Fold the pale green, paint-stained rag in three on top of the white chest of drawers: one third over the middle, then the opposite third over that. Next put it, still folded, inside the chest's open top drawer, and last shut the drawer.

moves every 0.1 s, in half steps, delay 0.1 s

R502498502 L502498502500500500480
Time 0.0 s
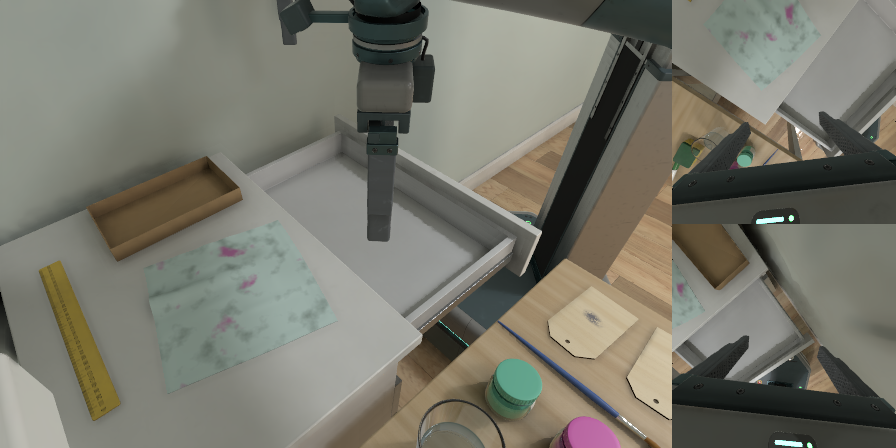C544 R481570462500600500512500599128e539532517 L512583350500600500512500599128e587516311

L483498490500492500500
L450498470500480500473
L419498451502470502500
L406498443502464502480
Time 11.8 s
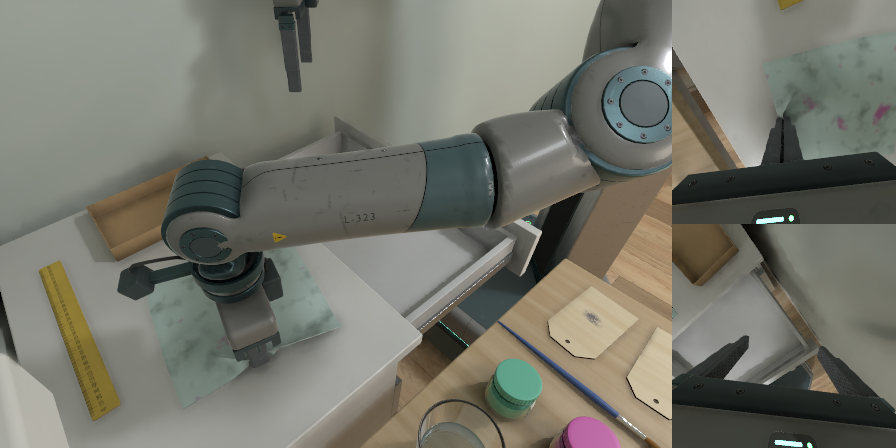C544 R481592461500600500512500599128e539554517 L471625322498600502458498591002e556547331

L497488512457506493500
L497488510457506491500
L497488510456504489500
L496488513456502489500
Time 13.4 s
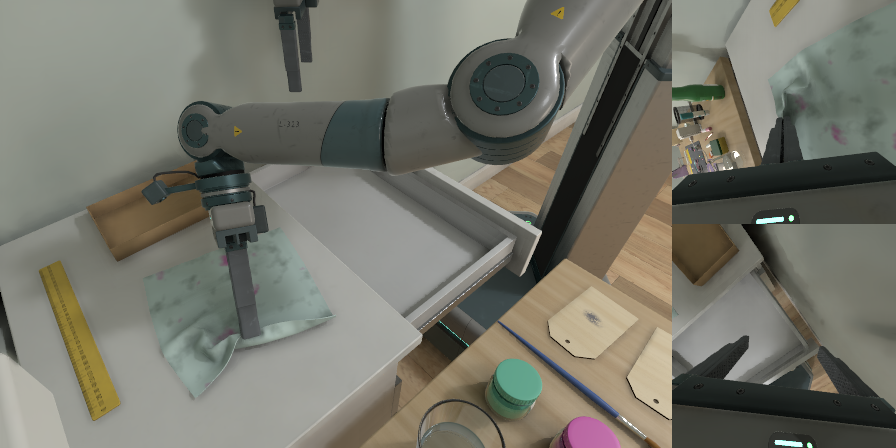C544 R481592461500600500512500599128e539554517 L468621327511578439467561572002e542552349

L509506489537496506500
L509506489541496507500
L509504489541494509500
L507502493541494509500
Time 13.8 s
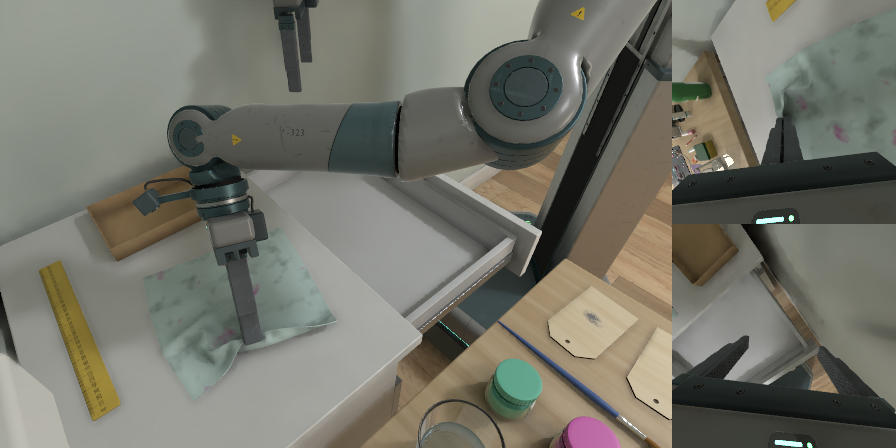C544 R481592462500600500512500599128e539554517 L469623326511588453464547580002e545550344

L507502491541494507500
L507504491541494507500
L507504489541496509500
L509506489540496513500
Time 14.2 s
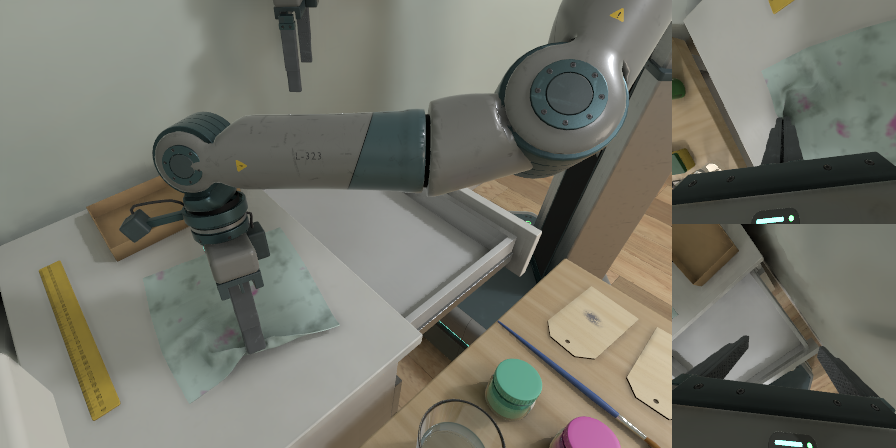C544 R481592462500600500512500599128e539554517 L470624324508597475459526588002e549549338

L510508485540498515500
L510506483536500516500
L508504487526500513500
L505500495513500508528
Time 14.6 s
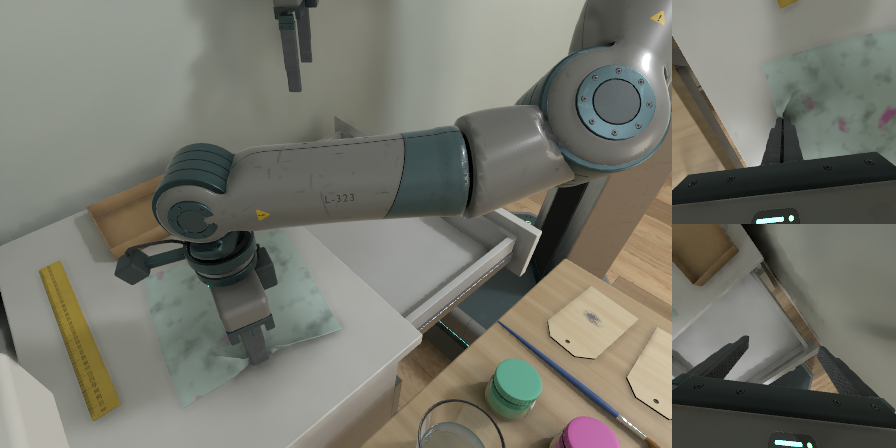C544 R481592461500600500512500599128e539554517 L471626322501600498457502590002e554548333

hold
hold
L502498502
L502492500
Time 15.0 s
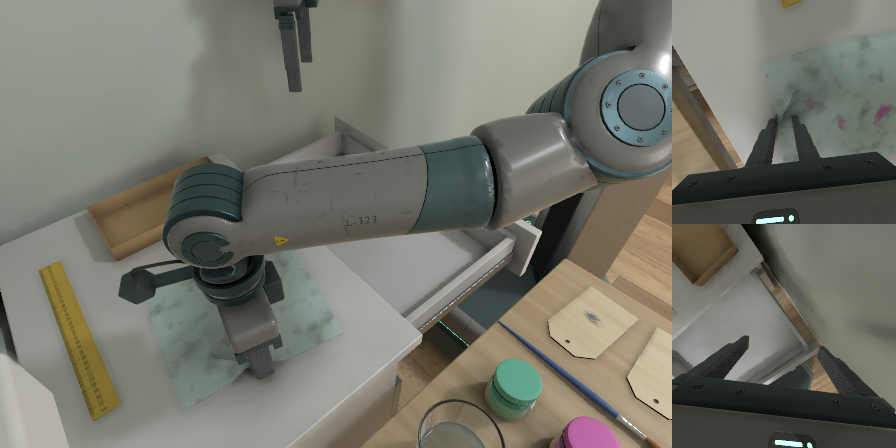C544 R481592462500600500512500599128e539554517 L471626321498600504457495590030e557548332

L504464500498500498500
L504430498
L504404500e499466472
L504402501
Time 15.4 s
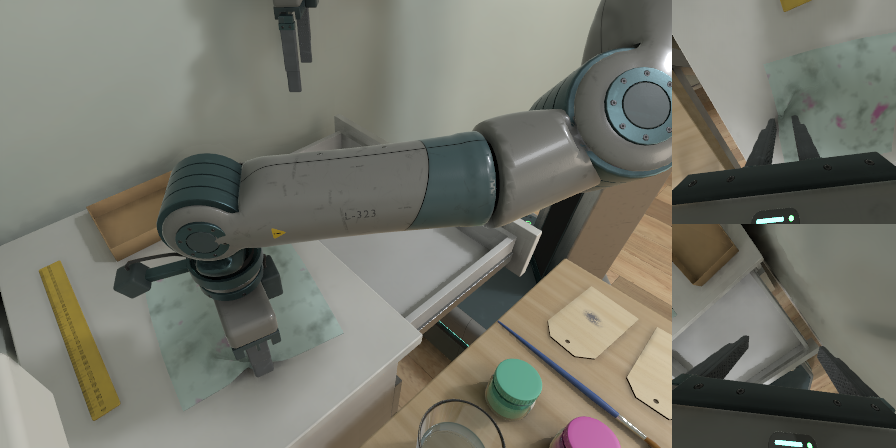C544 R481592461500600500512500599128e539554517 L471622321498600504457496590030e557547330

L502428504
L502460504
hold
hold
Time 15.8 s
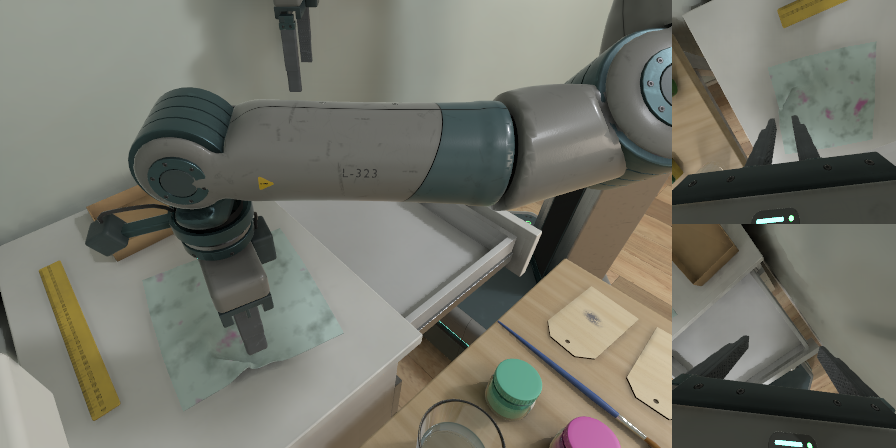C544 R481592462500600500512500599128e539554517 L471609321498600503457496590030e558542326

hold
hold
L493532491498498500500
L482566482498496500500
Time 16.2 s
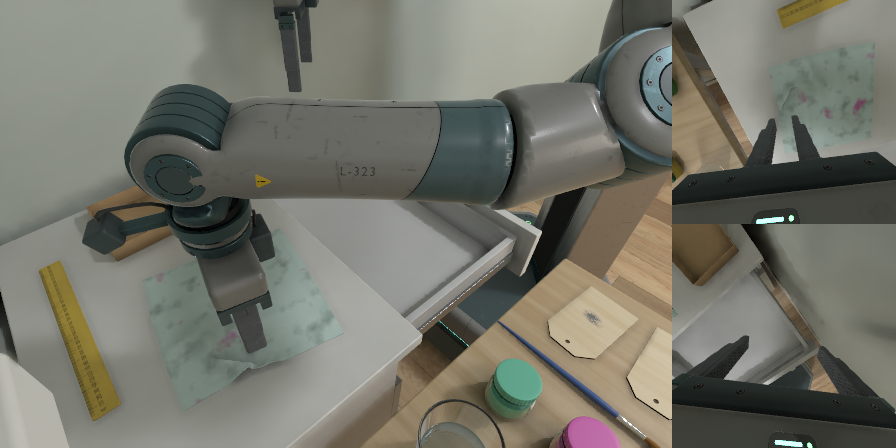C544 R481592462500600500512500599128e539554517 L471609321498600503457496590030e558542326

L479588478498494500500
L482582482
L491568489
L498552496498500502491
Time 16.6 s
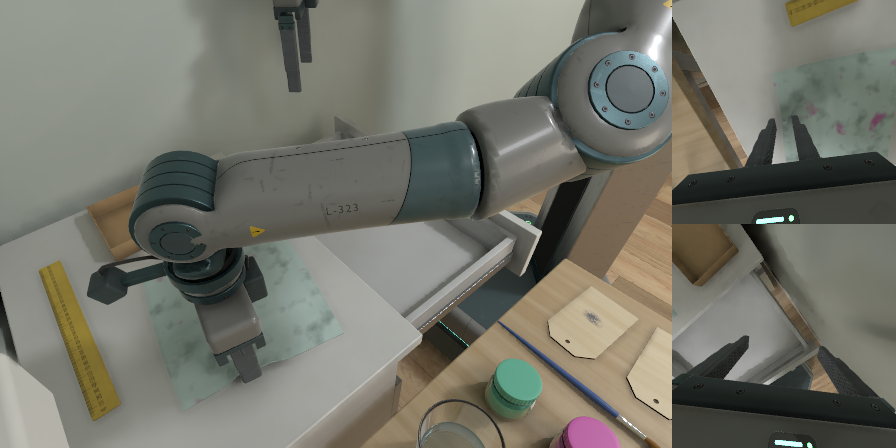C544 R481592462500600500512500599128e539554517 L468622317499600503455497589030e553544331

L500532500
L502514502498500500484
L502510504
L502510504500498498493
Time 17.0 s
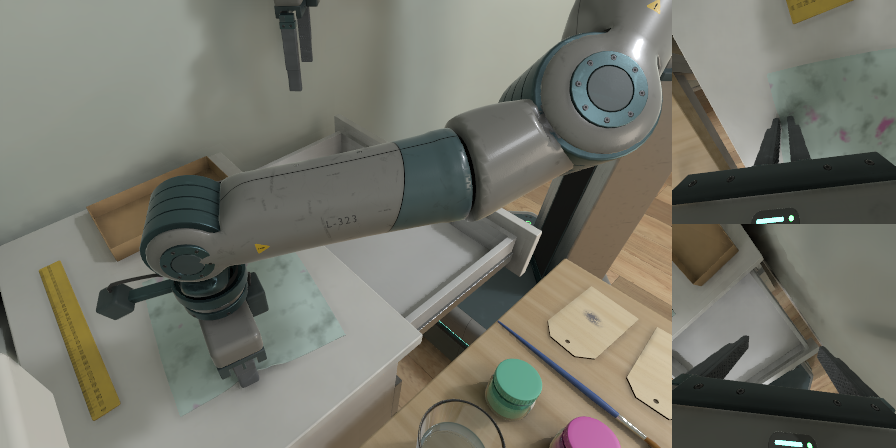C544 R481592462500600500512500599128e539554517 L467627317498600503455497589014e551546334

hold
L505510505
hold
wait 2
L504510503
